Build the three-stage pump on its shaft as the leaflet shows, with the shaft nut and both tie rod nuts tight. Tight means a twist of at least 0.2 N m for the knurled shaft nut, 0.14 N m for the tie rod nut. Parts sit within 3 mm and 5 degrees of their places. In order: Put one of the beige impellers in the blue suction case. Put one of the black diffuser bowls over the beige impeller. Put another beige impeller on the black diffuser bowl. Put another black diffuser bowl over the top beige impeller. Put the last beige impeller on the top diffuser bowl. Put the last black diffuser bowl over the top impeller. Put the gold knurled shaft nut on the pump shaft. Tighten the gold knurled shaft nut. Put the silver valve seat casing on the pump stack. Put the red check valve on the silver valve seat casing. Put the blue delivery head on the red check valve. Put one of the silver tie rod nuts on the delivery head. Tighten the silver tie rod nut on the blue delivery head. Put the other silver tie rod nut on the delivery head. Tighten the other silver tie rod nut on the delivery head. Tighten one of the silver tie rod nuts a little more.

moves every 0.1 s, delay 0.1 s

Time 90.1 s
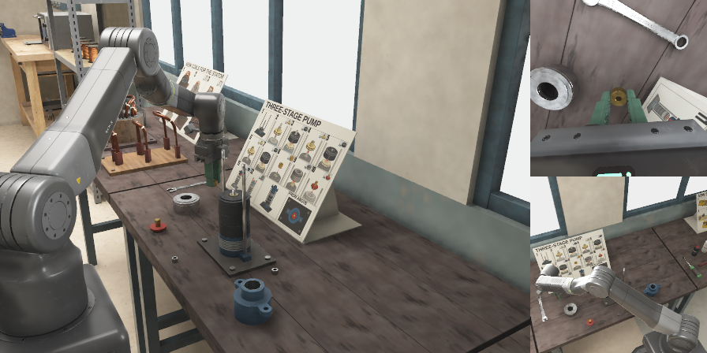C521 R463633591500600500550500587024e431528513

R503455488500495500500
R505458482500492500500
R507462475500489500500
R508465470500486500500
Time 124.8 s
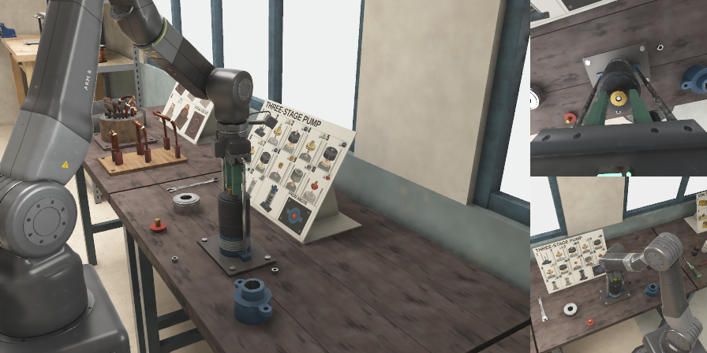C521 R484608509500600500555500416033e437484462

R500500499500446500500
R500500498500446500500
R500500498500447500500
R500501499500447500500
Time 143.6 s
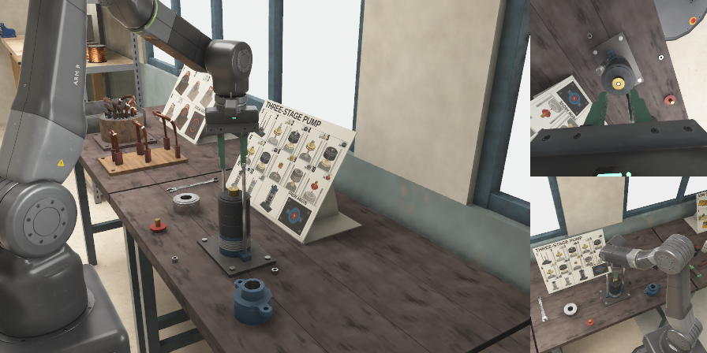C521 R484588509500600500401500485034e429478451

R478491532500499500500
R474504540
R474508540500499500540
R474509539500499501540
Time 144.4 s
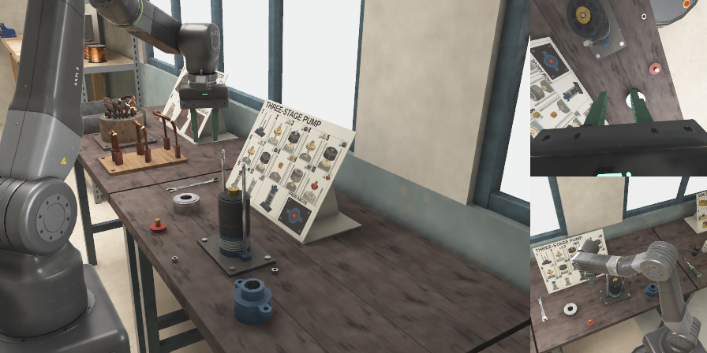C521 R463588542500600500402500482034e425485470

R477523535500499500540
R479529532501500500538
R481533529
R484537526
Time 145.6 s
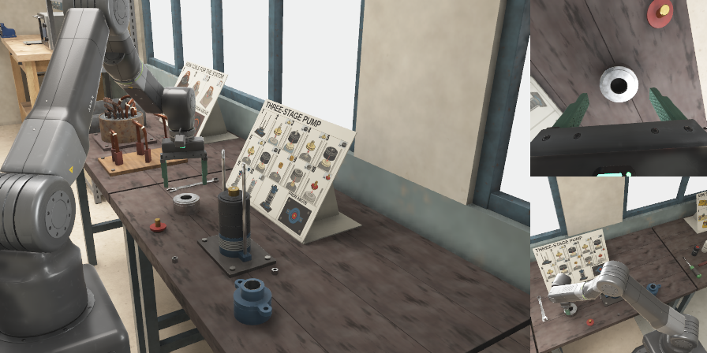C521 R446631569500600500402500482094e422510503

R500503498
hold
hold
R500506499500500500492
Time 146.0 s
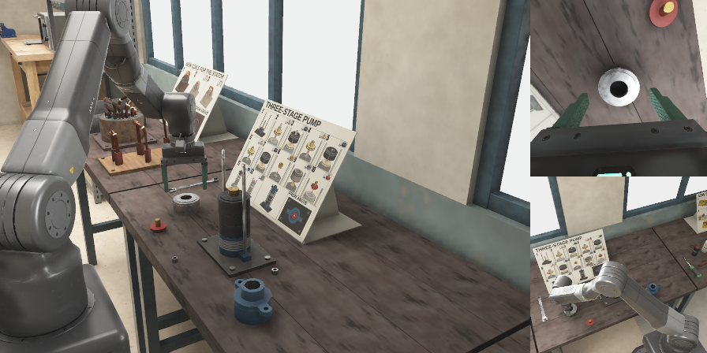C521 R446633569500600500402500482094e422511503

R500512498
R499516498
R499518498
R499516498
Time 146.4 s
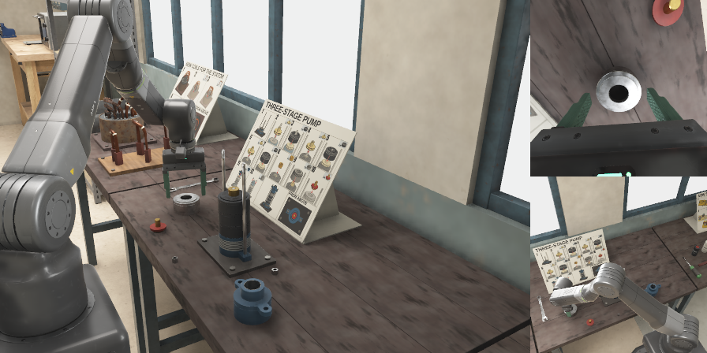C521 R446639569500600500402500482086e422514506

R499512498
R500506499
R500502499
hold
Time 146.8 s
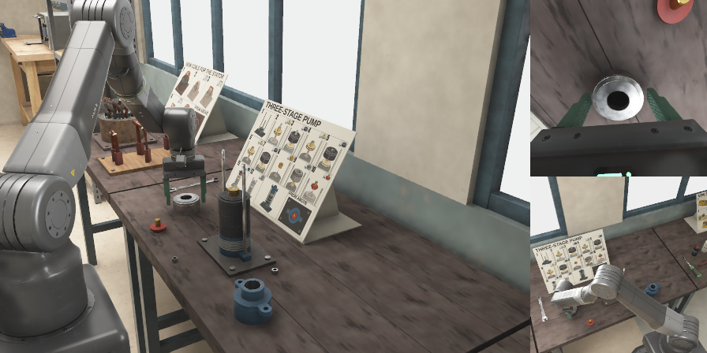C521 R446642569500600500402500482086e422516507

R500500498500500500460
R500500498500500500460
R500500499500500500460
hold
R499500498500500500460
R499500498500499500490
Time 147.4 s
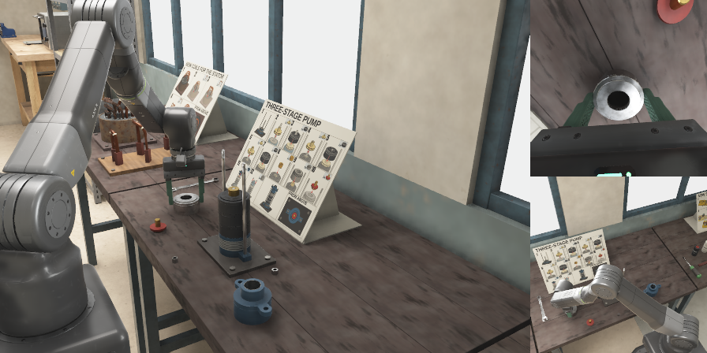C521 R446642569500600500402500482073e422516507

R500500499500499500490
R500500499500500500490
hold
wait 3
R500492499
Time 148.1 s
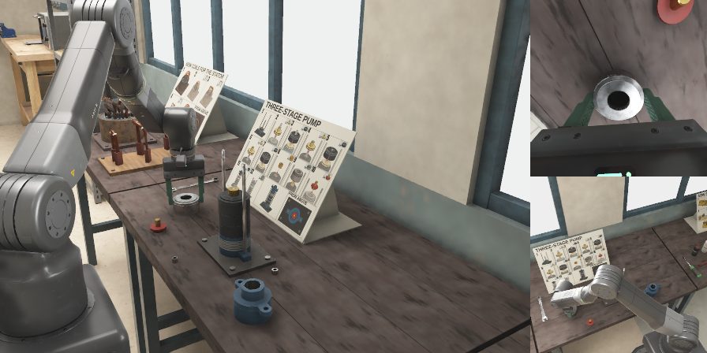C521 R446642569500600499402500481073e422516507

R500483499
R500472498
R500463498
R501457497
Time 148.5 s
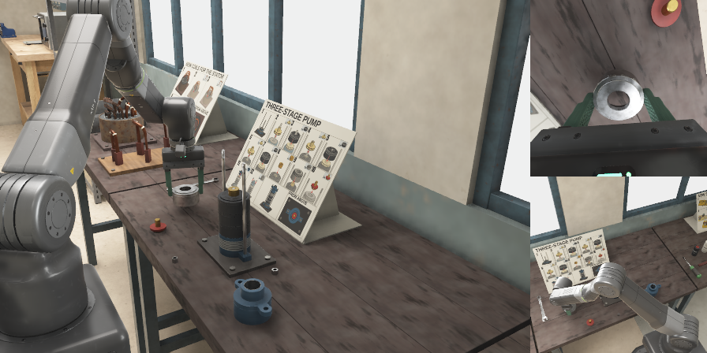C521 R446631569500600500402500481073e422510502

R502455495
R505455490
R509457485
R513461480500501501500
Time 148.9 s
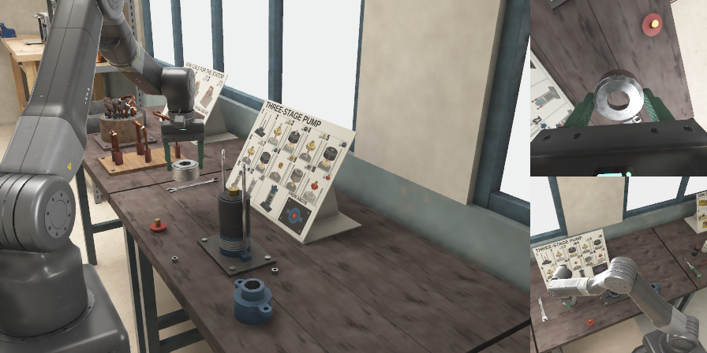C521 R449612565500600500402500481073e422499492

R516464475
R519467471500501500500
R519469469
R520470469
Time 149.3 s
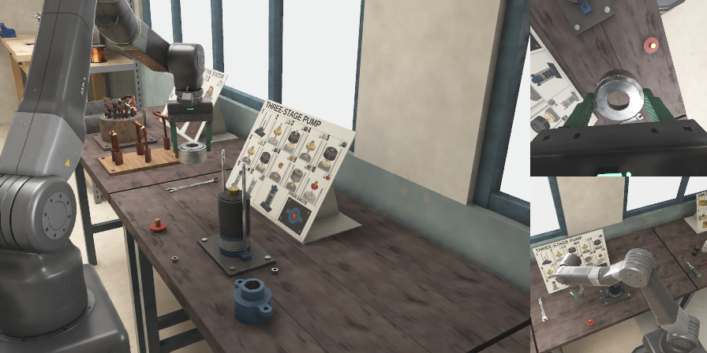C521 R457597553500600500402500483073e424490479

R520469470500501500500
R520470469
R520471468500501499500
R520473466
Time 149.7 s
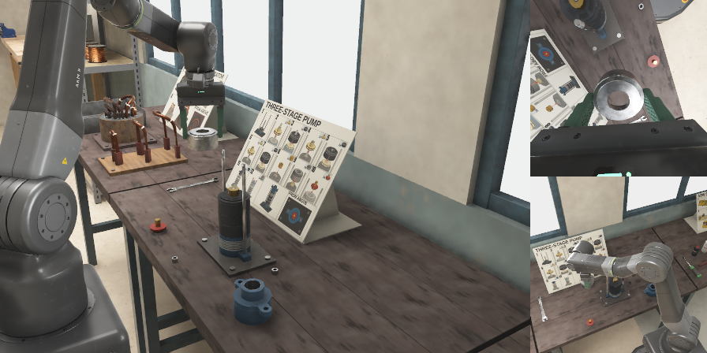C521 R466584540500600500401500484073e425482465

R521476465500501500500
R522481463500502500500
R523486461
R523491460499501500500
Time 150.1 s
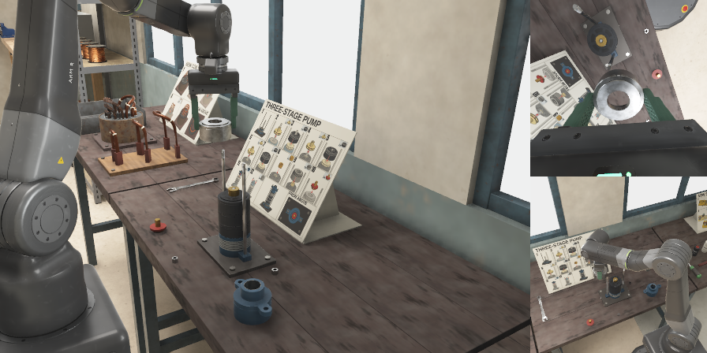C521 R475575524500600500401500486073e426478453

R523498461499502500500
R519513468
R513528477500501500500
R506539488
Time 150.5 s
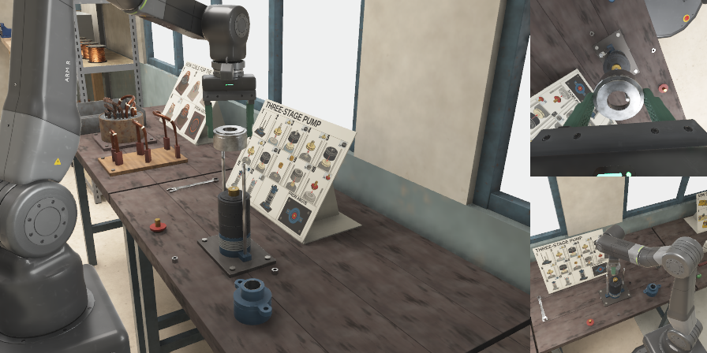C521 R484580510500600500401500488073e428477449

R502543495
R500540499
R500532499
R500523498
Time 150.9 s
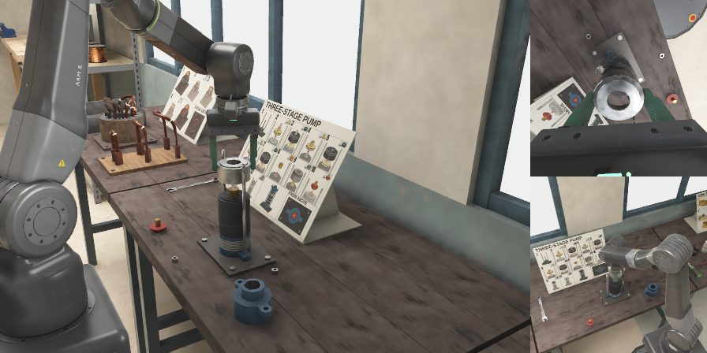C521 R484598510500600500401500488073e434481457

R500516498
R500508498
hold
hold
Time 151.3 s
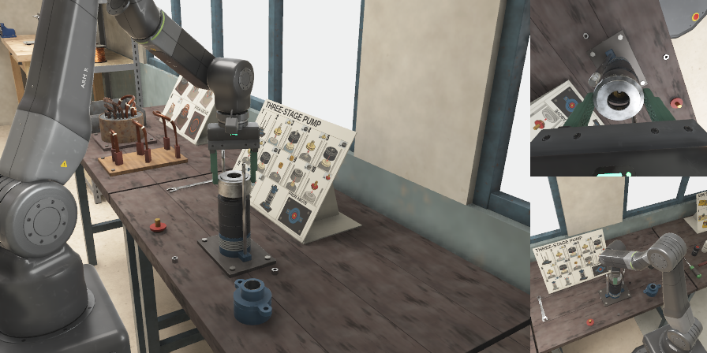C521 R484602509500600500401500488073e435482459

R498500498
R498501498
R498502498
R499502498
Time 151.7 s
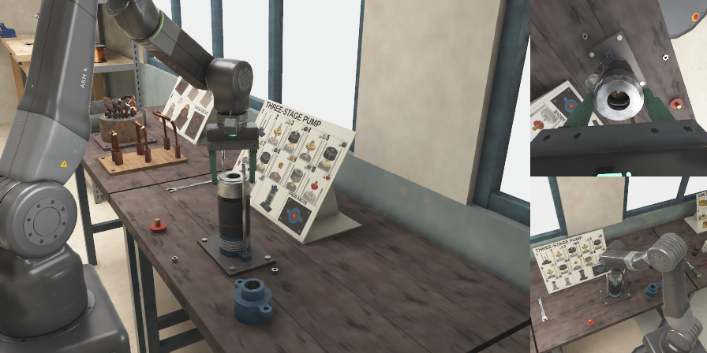C521 R484603509500600500401500488073e435482459

R500502499
R500502499
R500502499
R500502498
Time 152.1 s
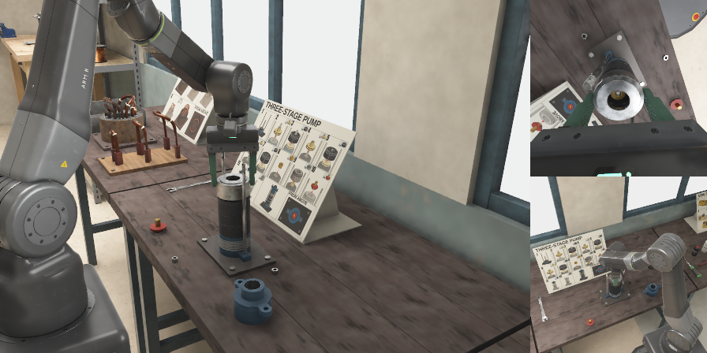C521 R484604509500600500401500488073e436482460

R500502498
R500502498
hold
R499501499
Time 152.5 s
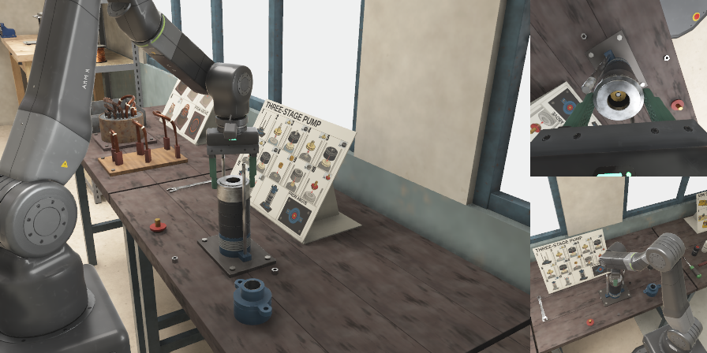C521 R484605509500600500401500488073e436483461

R499502499
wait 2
R500502498500500500514
R500502498500500500513
hold
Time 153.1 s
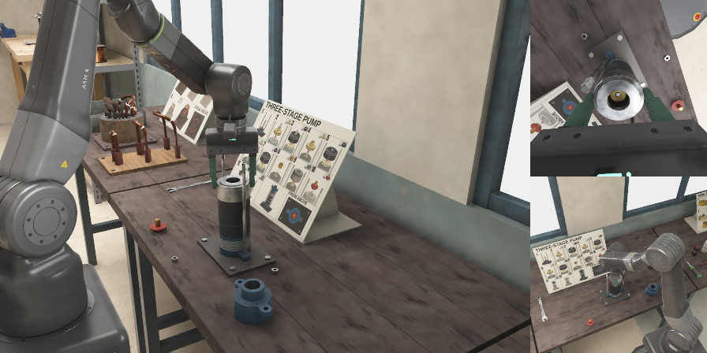C521 R484605509500600500401500488073e436483461

hold
hold
R499501499
hold
hold
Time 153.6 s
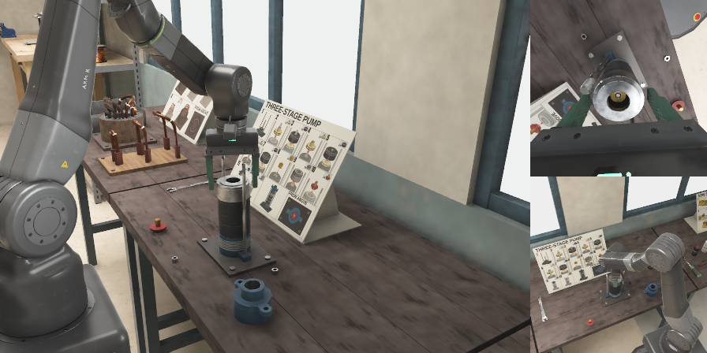C521 R483606509500600499401500488086e436483461

hold
R500492498
R500482498
R500471498
R499464499501500500460
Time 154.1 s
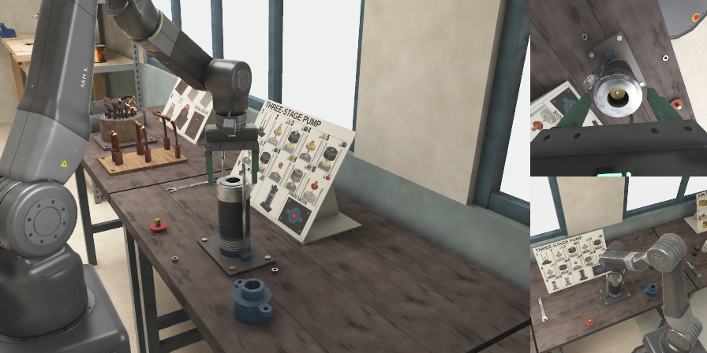C521 R483600509500600499401500488086e433480457

R496458501501499500460
R491459504500497501460
R478474513499494501460
R466492521500490500473
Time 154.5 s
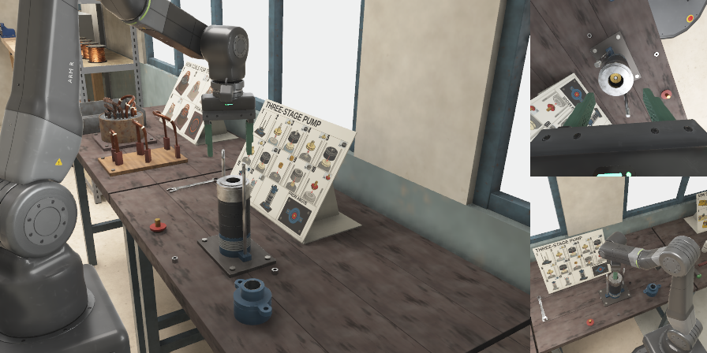C521 R480582511500600500401500485052e427477450

R459504524500488500500
R459511523500489500500
R461518521500489500500
R463523519500489501500
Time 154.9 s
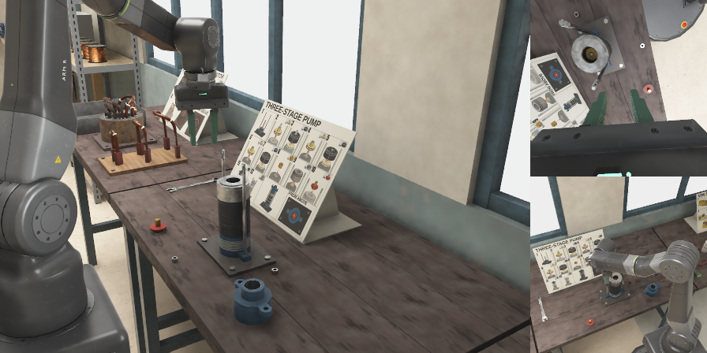C521 R462585522501600499405501468036e421477454

R464527518501491501500
R465531517501492501500
R467533516501492500500
R469535515500494500500
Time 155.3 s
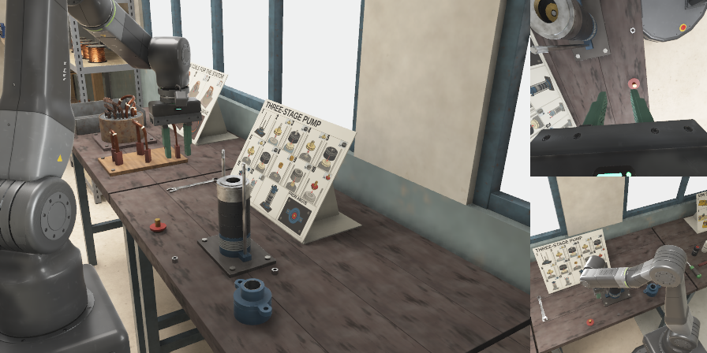C521 R447597530500600500411500455036e418481463

R472538513500496501500
R477542511501497501500
R482544508501498500500
R487545506
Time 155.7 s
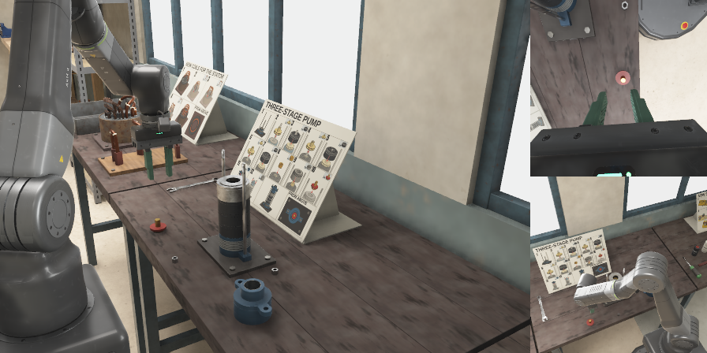C521 R435615536500600500414500450036e415488478

R493541503
R498534500
R500525498
R501518499
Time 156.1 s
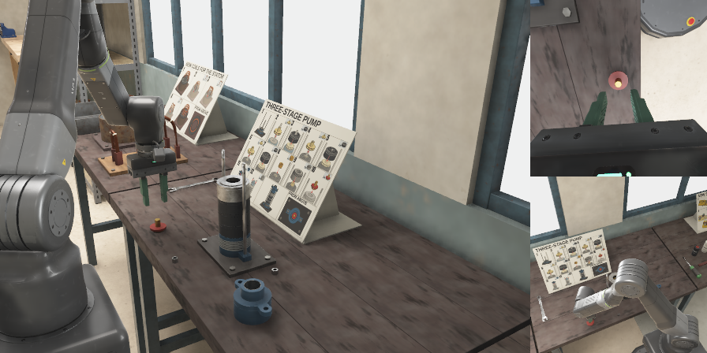C521 R432631538500600500414500449036e414496489

R501510499
R500503499
hold
hold
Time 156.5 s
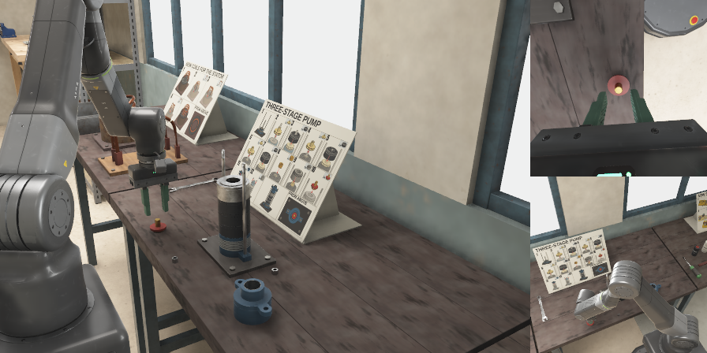C521 R432635538500600500414500449036e414497490

R501505499500499500492
R501510499
R501514498
R501516498
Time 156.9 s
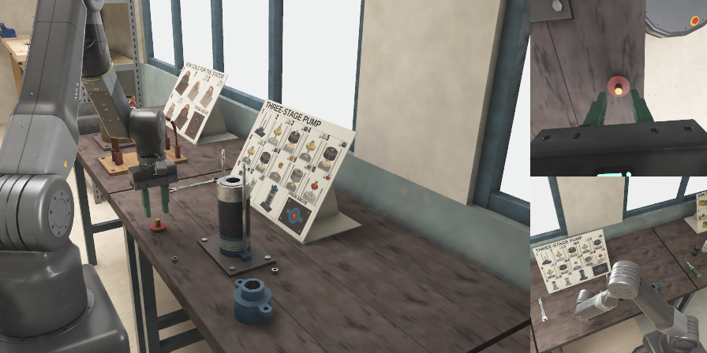C521 R432638538500600500414500449028e415499493

R501514498
R501510498
R500506498
R500502499
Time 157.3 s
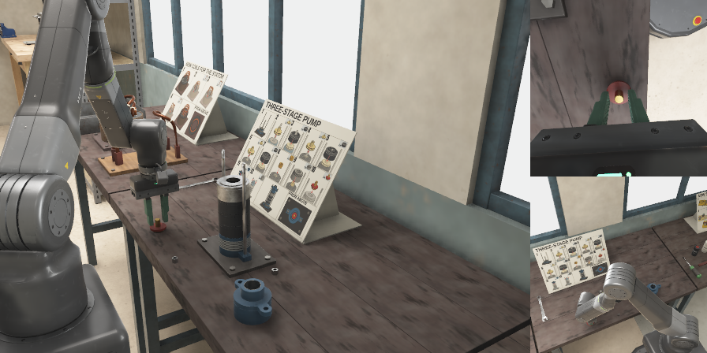C521 R433643538500600500414500449028e415502496

hold
R500500499500500500472
hold
hold
hold
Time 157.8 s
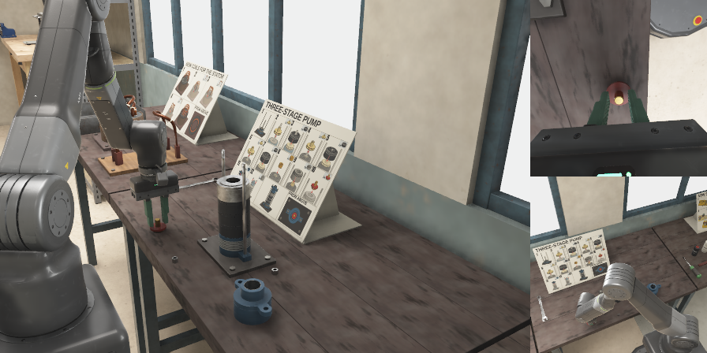C521 R433643538500600500414500449019e415502496

hold
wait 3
R501493499
R501483499
R500473499
